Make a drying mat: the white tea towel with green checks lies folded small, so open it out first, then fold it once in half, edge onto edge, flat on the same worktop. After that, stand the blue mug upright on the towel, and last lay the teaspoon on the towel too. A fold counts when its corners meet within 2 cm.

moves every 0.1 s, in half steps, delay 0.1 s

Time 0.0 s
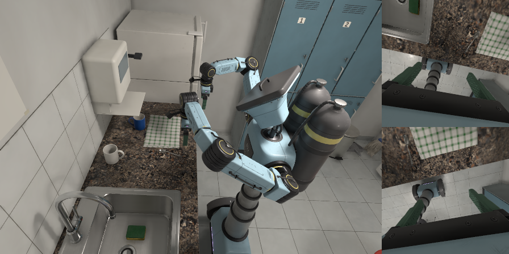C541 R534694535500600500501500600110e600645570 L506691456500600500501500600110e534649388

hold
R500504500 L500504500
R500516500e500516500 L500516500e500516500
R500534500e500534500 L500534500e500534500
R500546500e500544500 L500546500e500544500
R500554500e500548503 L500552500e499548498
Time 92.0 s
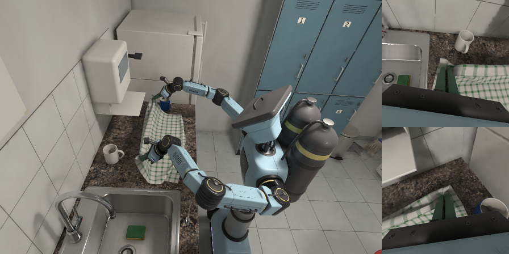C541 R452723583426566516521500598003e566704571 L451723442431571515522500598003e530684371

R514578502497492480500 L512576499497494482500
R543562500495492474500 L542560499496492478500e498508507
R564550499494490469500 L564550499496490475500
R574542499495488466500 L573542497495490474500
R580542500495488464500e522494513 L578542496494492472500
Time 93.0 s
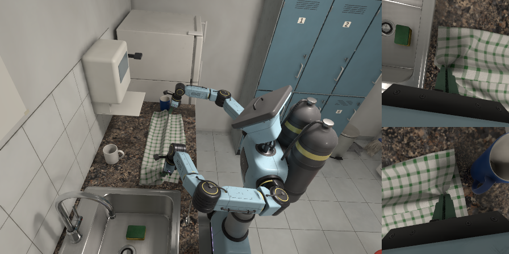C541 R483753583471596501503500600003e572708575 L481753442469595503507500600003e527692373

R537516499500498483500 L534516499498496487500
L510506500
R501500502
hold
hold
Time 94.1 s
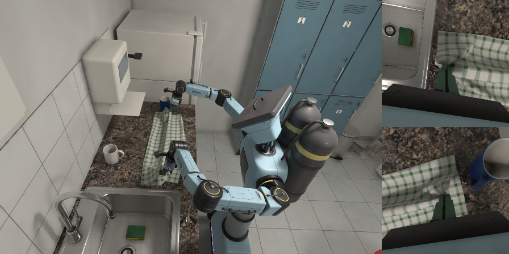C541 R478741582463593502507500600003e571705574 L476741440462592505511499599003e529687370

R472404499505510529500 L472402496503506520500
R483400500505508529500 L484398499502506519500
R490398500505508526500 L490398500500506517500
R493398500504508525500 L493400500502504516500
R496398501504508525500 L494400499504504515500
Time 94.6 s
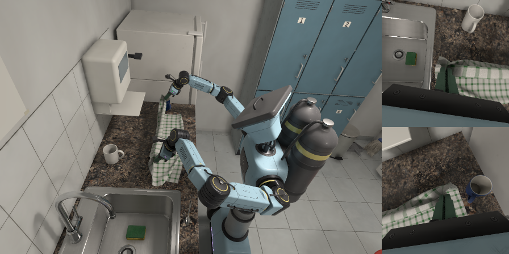C541 R472717581443581509515500599003e573701574 L471716440448585509517500598003e533678369

R503398500503504520500 L503398500501502512500
R510402500502502513500e500468493 L512400499502500509500
R516402501503500510500e501464492 L516402501502500509500
R516408501503500510500 L514410499500500507500
R506420501502500509500 L506420501499500506500
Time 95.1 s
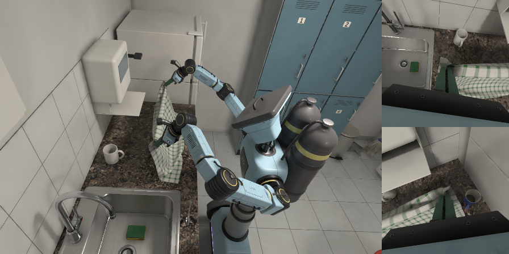C541 R474689581430571513519500598003e573694573 L472689440439579512519500598003e539667370

R496438501501500504500 L496438501501500504500
R486458501 L484458499
R480470500501502502500 L480472500
R486486501 L487484500
L496496501
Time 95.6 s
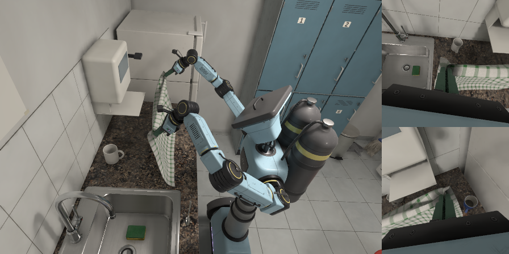C541 R473674581427567513518500598003e568686568 L471674440437577513519500598003e541662376

hold
hold
R500500500
hold
hold
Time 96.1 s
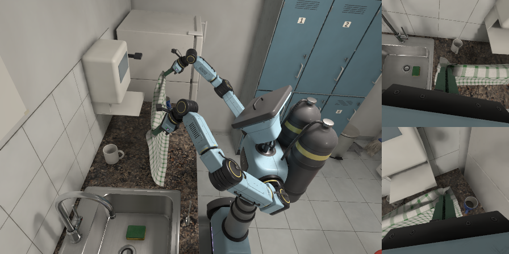C541 R472673581427567514519500598003e568686568 L470673440437577513519500598003e541662377

hold
hold
hold
hold
hold
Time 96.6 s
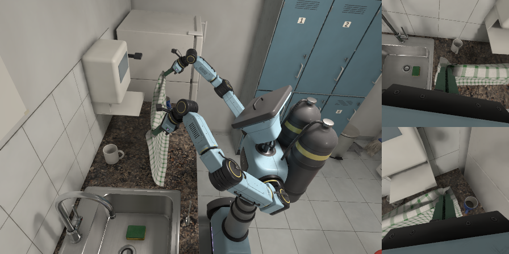C541 R472673581427567514519500598003e568686568 L470673440437577513519500598003e541662376

hold
hold
hold
hold
hold
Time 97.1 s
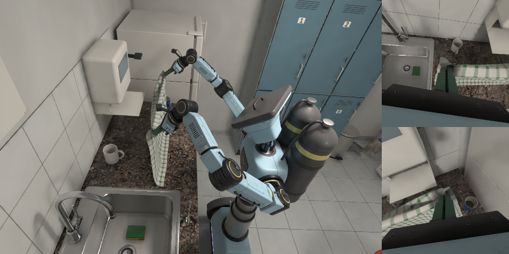C541 R472673581427567514519500598003e568686568 L470673440437577513519500598003e541662376

hold
hold
hold
hold
hold
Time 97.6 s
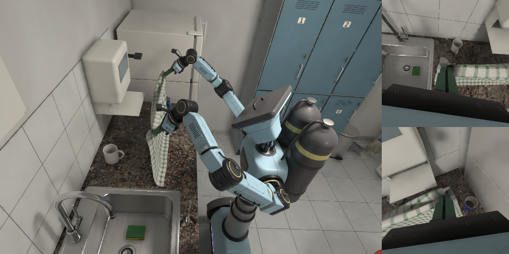C541 R472673581427567514519500598003e568686568 L470673440437577513519500598003e541662376

R508470501501500502500 L509470498
R518440501 L519440498500502500500
R527426499 L524426499500504500500
R524430499 L524430499
R518440501501502502500 L518440501498502501500
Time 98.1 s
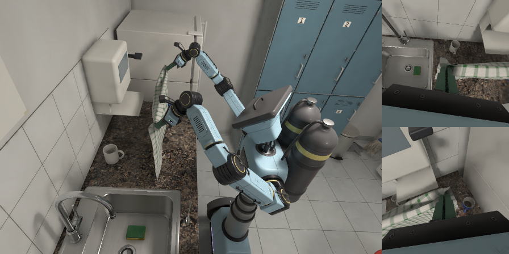C541 R477659581427567514518500598003e566678563 L475659440437577514521499598003e546657381

R518450501 L518450501498502501500
R531470501e520486503 L532470499500504500500
R544488499500502503500 L546488498500506500500
R558498501 L556496498500508500500
R564500502500500503500 L564500499500510500500
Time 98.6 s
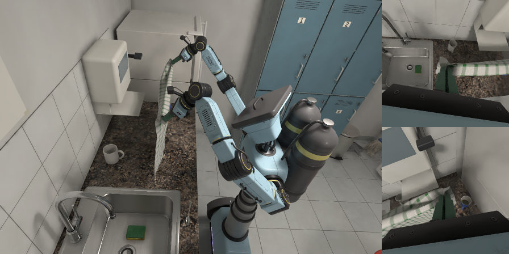C541 R487652581426565515520500598003e572676566 L485652440438577517526500597003e549653378

R567498499500502503500 L567500499500510500500
R566498498501502502500 L568498497500510500500e521488462
R567500499501502502500 L569498498499510498500
R568498501500502503500 L567498499499510498500
R568498501500502503500 L567498499499510498500
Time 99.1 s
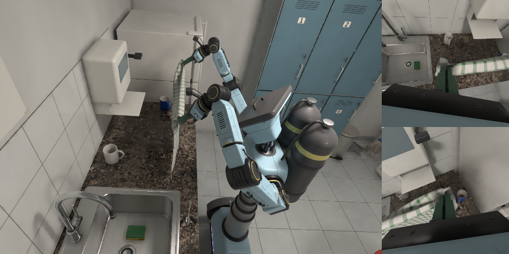C541 R504652581424563517521500598003e580682572 L502652440439576522534500594003e553651369

R567500499 L565500496502510499500
R562498499501500502500e534514515 L559498498502510499500
R550502500e530516513 L549502498499508498500
R526524501e522522513 L527522499
R500544500 L502544499
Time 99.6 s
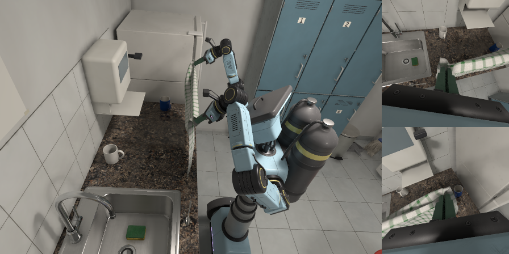C541 R519652581423561518522499598003e589687577 L517652439441577527542500591003e557650363

R480558500 L480556500500498500500
R468562501 L467558500500494500500
R457560503499498498500 L458558501500490500500
R448554501498498497500 L450552500500486500500
R440544500499498496500 L442542499500484500500e484510512
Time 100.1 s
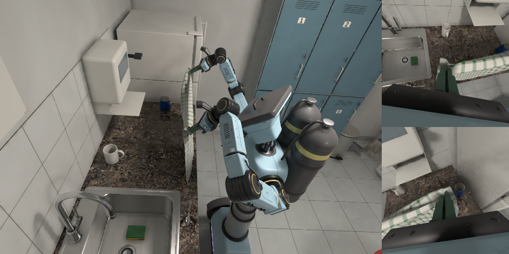C541 R512667581424563517521500598003e593695580 L510667440440576523537500593003e552655359

R438530501499498496500 L439530499500482500500
R443518501499496496500 L443516501500482500500
R453510501 L453508501500486500500
R473504501 L474502499498492501500
R493500500502500499500 L493498498
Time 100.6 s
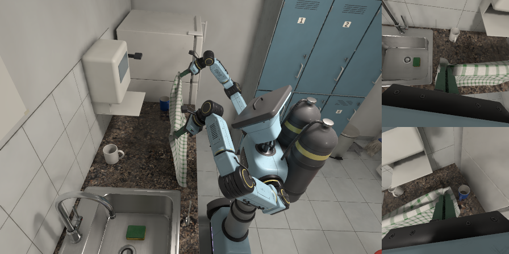C541 R497673581426565514519500598003e586694578 L495673440438577514522500597003e548657365

hold
L500500500
hold
hold
hold
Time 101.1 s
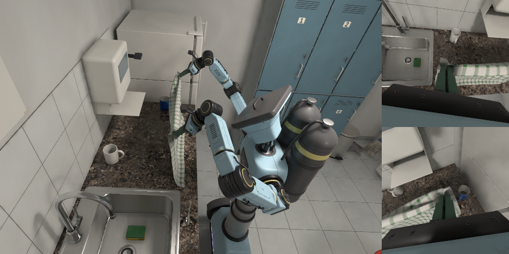C541 R497673581426566514519499598003e586694578 L495673440437577514522500598003e548657365

hold
hold
hold
hold
hold
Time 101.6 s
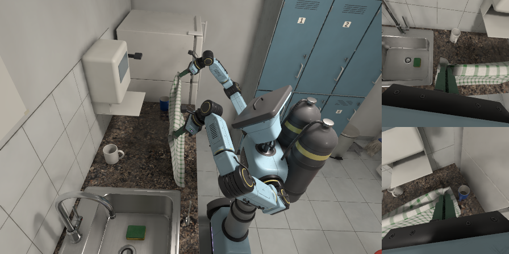C541 R497673581426566515519499598003e586694578 L495673440437577514522500597003e548657365

hold
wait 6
R508484501498514501500 L504496499
R518472501500528503500 L509492498500502500500
R523466497501534502500e494476492 L512490499
R522466499501534502500e493472490 L512492499500502500500
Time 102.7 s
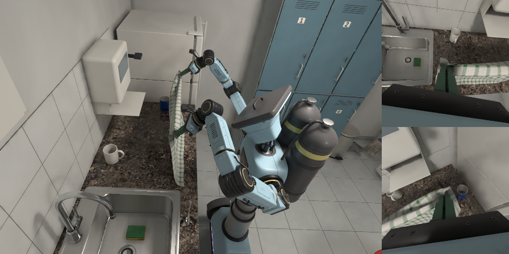C541 R500670581428565524532500595003e585691577 L496672440437577515523500597003e548657365

R521468502501534502500 L510492500500502500500
R523468500501534502500 L510492500500502500500
R523468500501532502500 L512492499500502500500
R520472500503528500500 L509494498500502500500
R511484502502518499500 L504496499
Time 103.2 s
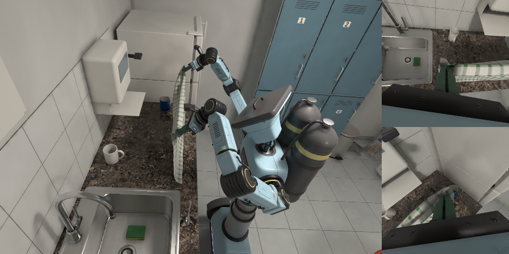C541 R506661581438564545559500581003e581684574 L499670440438576516525500597003e549656364

R503496500
hold
hold
hold
hold
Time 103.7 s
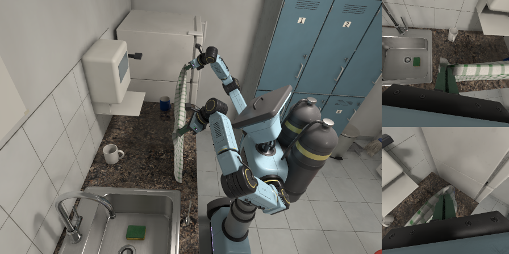C541 R507660581441564548563500578003e581683573 L500670440438576516526500597003e550656364

hold
hold
hold
hold
hold
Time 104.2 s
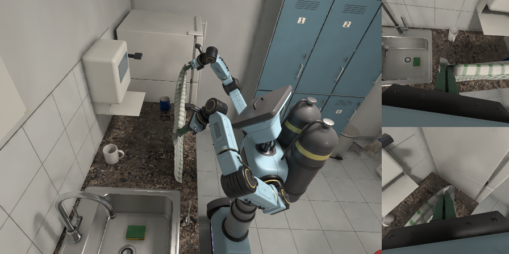C541 R506660581441564548563500578003e581683573 L499670440438576516526500597003e549656364

hold
hold
hold
hold
hold
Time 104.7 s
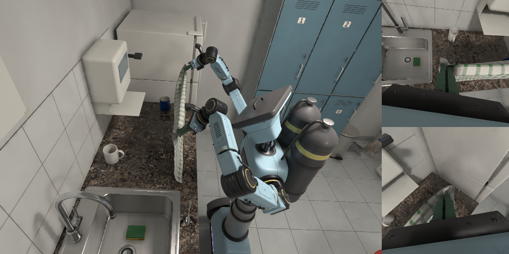C541 R506660581441564548563500578003e581683573 L499670440438577516526500597003e549656364

hold
hold
hold
hold
hold
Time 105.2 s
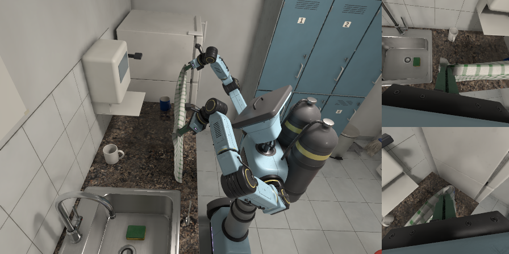C541 R506660581441564548563500578003e581683573 L499670440438577516526500597003e549656364

hold
hold
hold
R486480501502488503500 L504456499500504500500
R474462502505478506500 L509414498500508500500
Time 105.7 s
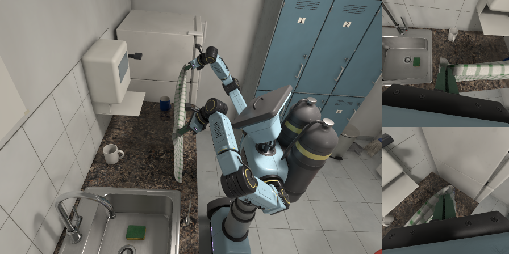C541 R505658581438564546560500580003e580683573 L499666440438576517527500596003e550655365

R481460502504474505500 L509412498500512500500
R498470501501472502500 L507434500500512500500
R531482501500472500500 L533462500500512500500
R561494501498474501500 L563488500498514501500
R574500499498474501500 L574500499498512501500e521492469
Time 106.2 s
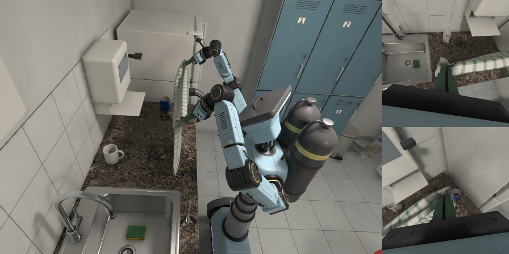C541 R507652581428562531540500592003e582682573 L505652440440577524537500593003e553651368

R564506499500476500500 L563504497500508500500e519494473
R533520500500482500500 L532518499e507502480
R504536502500486500500 L502536499
R473556501500490497500 L473556501499496498500
R451572502500494497500 L452570499499490498500
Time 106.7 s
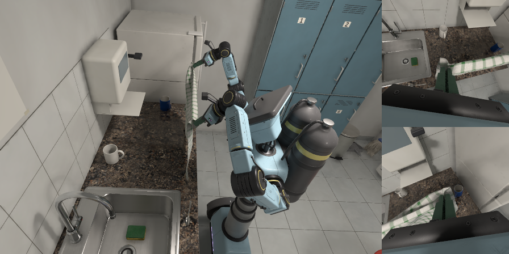C541 R517657581423561518522500597003e590690578 L515657440441576526541500591003e556651361

R438578501500496500500 L437576500500484500500
R436570501500496500500 L434568499500482500500
R441548502 L440546500500484500500
R446526501e489492496 L446524501500486500500
R452510499e485488494 L453508501500488500500
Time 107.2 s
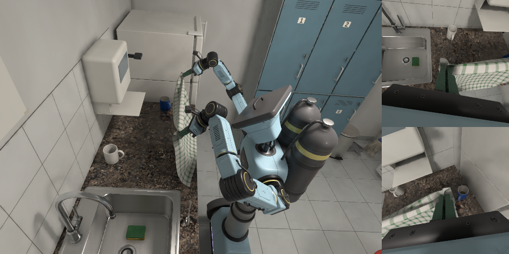C541 R501673581423562515519500598003e591697580 L499674440439577518528500596003e549658362

R463502501 L462502499500490500500
R478502501 L479498498
hold
R500498500
hold
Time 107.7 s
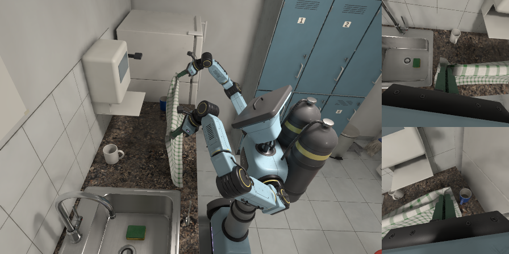C541 R494674581423562515519500598003e587694578 L492674440438577514522500597003e546658366

hold
hold
L500500500
hold
hold
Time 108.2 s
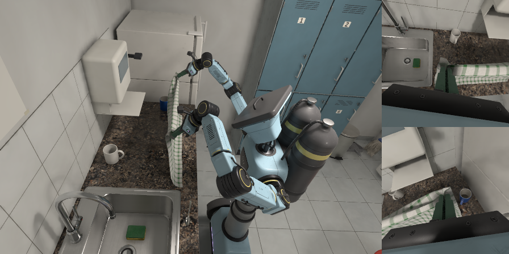C541 R494674581423562515519500598003e587694578 L492674440438577515522500597003e546658365

hold
hold
hold
hold
hold
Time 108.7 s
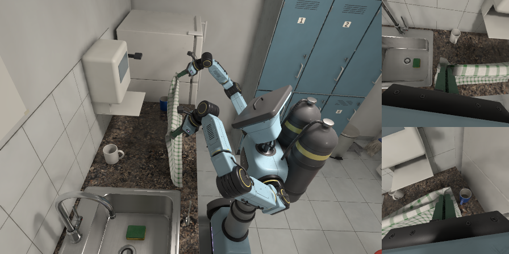C541 R494674581423562515519500598003e587694578 L492674440438577515522500597003e546659366

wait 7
R475528504 L483528500500500503500
R451558505500500497500 L465556504
R438570504499500496500 L452568503500500503500e479528496
R438566504499500496500 L451566505501500504500e480528497
R444564505 L450564503502500506500e477532500
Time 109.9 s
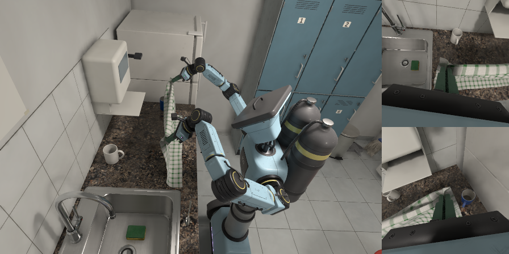C541 R483686582424564515519500598003e584696578 L484686441436576514523500597003e543663365

R442564503500502500500 L444564502502500506500e476534501
R440566503 L440566503501500504500
R440566503 L440564503501500504500
R441566505501502502500 L440564503502500506500
R442564503 L441566502
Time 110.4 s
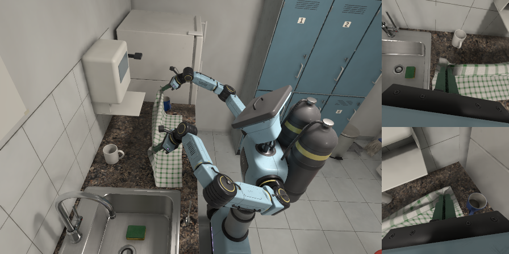C541 R467703583425564515520500598003e577699576 L468703442433573515523500597003e536672366

R442566503500502500500 L440566503501500504500
R444566505e458506481 L441566502
R445568504502502499500e456508478 L445568504
R454570502500500497500e459514479 L451572502501498502500
R475580504498498491500e471520485 L472580503500496493500
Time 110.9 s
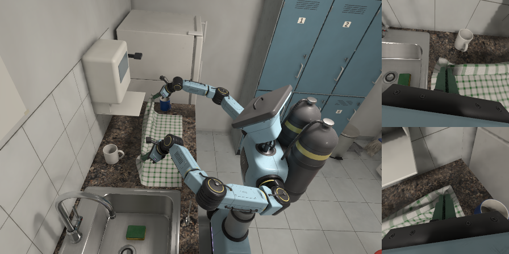C541 R451722584426565517522500598003e566702571 L453722443431571516522500597003e530683370

R502582506497496482500e486518491 L498582504496494485500
R529568505496490475500 L528566504496492481500
R551552504495488471500 L551552501496490478500
R568544504496488468500 L567544499496488475500
R577542502497486467500 L576542500495488474500
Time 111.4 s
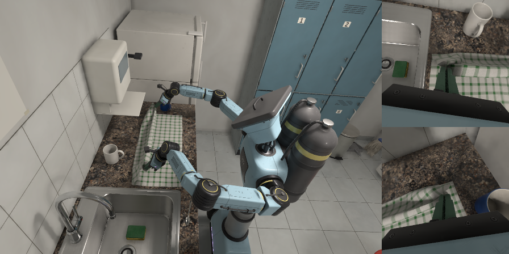C541 R457740585440579509514500599003e563706569 L458740443443582509515500599003e527691374

R582542503496486465500 L581542501497490472500
R587542502496488465500 L584542502497490470500
R588542501498490464500 L586542500497490470500
R587542502499490466500 L586542500497490470500
R577538502500492470500e524502512 L576538500498490471500
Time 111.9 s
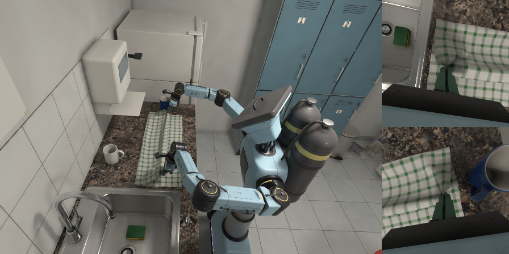C541 R482753585470595501501500600003e572708575 L483753444469595502505500600003e527694374

R562530503499494476500e519498508 L560528500497492477500
R537516502499496486500 L534516499498496487500
L512506499499500496500
hold
hold
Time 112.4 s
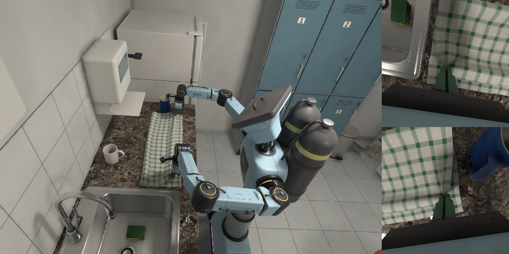C541 R490758585481598499498500600003e575708576 L491757444479598500502500600003e526695374

hold
hold
R513502500508502494500 L508504497485498496500
R524504499514502489500 L519506496470494493500
R527506499518502487500 L523506497464494492500
R527508499518502487500 L524506495464494489500
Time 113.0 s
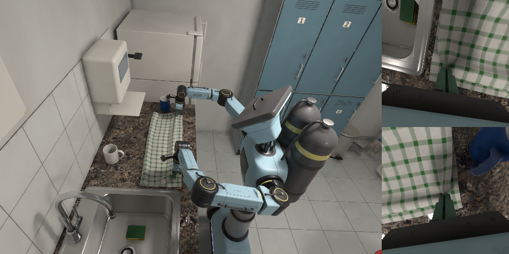C541 R493758585486599506499494600003e575708576 L494758444483597486499514599003e526695379

R526508498515502486500 L522508496468494491500
R527512499512502486500 L521510502476496491500
R524520499503500488500 L521518512494500492500
R520526497494500489500 L518524517510500493500
R512518496494500492500 L511518512511500494500e499506488
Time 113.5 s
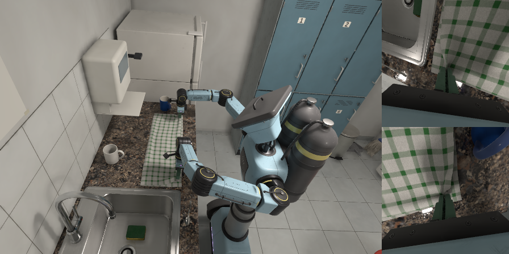C541 R500762584497599514498486599003e576708577 L500762445491594468499532595003e526696393

hold
hold
R502500499
hold
hold
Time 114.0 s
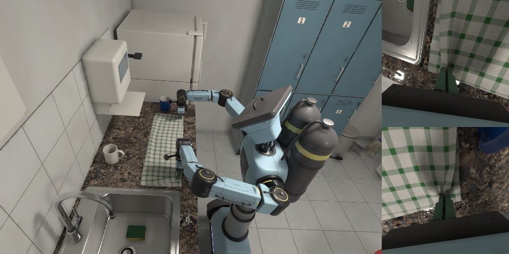C541 R501763584500599512498488599003e576709576 L501763446493596472499528596003e526697392

hold
R502502499493500498500 L501504502517502500500
R505506496486500498500 L504506502533502500500
R506506495484500499500 L506506501537502499500
R508506497486500498500 L507506502534502499500
R504504499490500497500 L504504502522502499500
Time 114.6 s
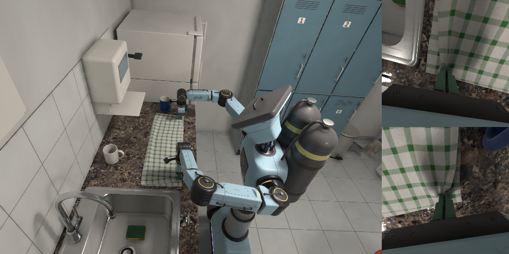C541 R502764583501600504498496600003e576709577 L501764446493599490501510600003e525698381

hold
hold
hold
hold
hold
hold
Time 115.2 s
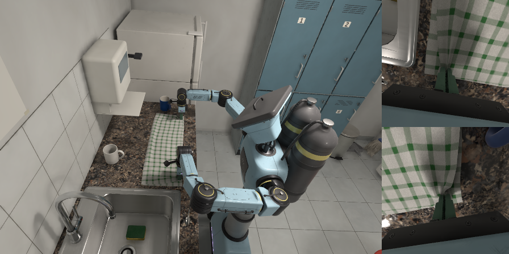C541 R503764583502600500498500600003e576709576 L502764446493600500502500600003e525700375

L500502500
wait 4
R500502500
R500504500 L500504500
hold
R500504500
hold
hold
R500500500 L500500500
hold
hold
hold
R500502500500500500540 L500502500500500500540
R500502500500500500540 L500502500500500500540
R500500500500500500535 L500500500500500500540
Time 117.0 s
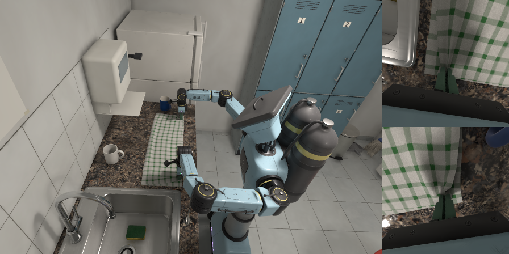C541 R503765583502600500498500600009e576709576 L502765446493600500502500600004e525700375

hold
hold
hold
hold
R499504506 L499502496
R500506510 L500504490
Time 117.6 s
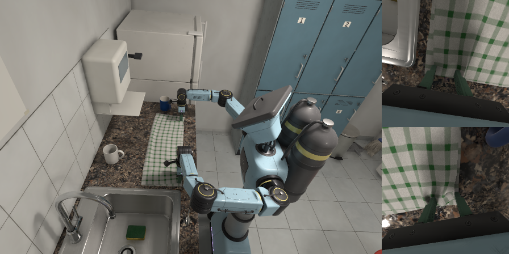C541 R503765583502600500498500600044e576709577 L502764446493600500502500600043e525700375

R501504514 L499504486
R502504519 L500504483
R502504519 L500504483
R501504514 L499502486
R500488510 L498488491
